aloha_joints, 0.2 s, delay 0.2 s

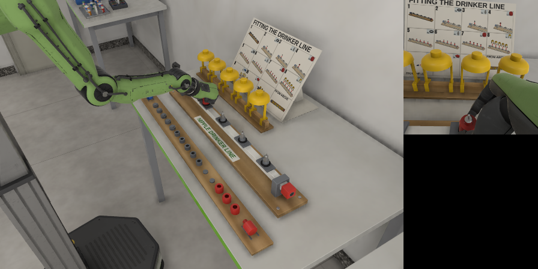R joints 13 -3 63 -31 38, 588 -96 96, 23 42 -88, 88 -48 0, 12, tips 18 28 124, 15 64 125, 7 45 62, -10 43 56. Torso joints 937. Base. Camera -48 -939 786, 45 63 -63, 78 -62 -7
[0.235, -0.061, 1.095, -0.541, 0.657, 0.12, 0.018, 0.028, 0.124, 0.015, 0.064, 0.125, 0.007, 0.045, 0.062, -0.010, 0.043, 0.056, 0.937, 0.000, 0.000, 0.000]

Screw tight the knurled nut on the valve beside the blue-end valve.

[0.233, -0.062, 1.101, -0.544, 0.657, 0.19, 0.018, 0.023, 0.124, 0.015, 0.069, 0.125, 0.007, 0.045, 0.063, -0.010, 0.042, 0.057, 0.937, 0.000, 0.000, 0.000]
